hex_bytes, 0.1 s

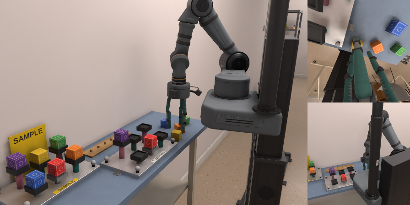R 110 476 1208, 0 100 0, -57 0 82, 60. Base. Camera 543, 0 29 96, 100 0 0

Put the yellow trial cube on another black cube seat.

806800827800800800876800800800
